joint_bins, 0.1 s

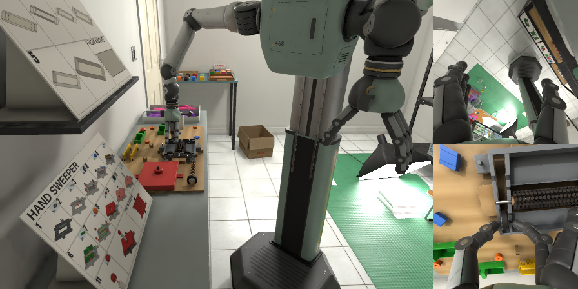R joints 69 97 -119 106 -39 -9 48, 240 -547 861, 2 3 -100, 69 72 3, 24, tips 0 -22 145, 23 101 130, 0 20 147, -23 98 133. L joints -30 133 20 119 -57 23 -125, 455 359 1159, 0 0 -100, 0 -100 0, 126, tips 0 76 145, 23 -74 147, 0 -74 147, -23 -74 147. Torso joints 882. Base. Camera 1032 502 1400, -66 -63 -41, -69 72 0

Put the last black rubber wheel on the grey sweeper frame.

129 131 131 131 124 128 128 49 128 128 128 128 129 127 128 128 128 128 128 128 128 128 128 128 128 128 128 255 128 128 128 128 128 128 128 128 128 128 128 128 128 128 128 128
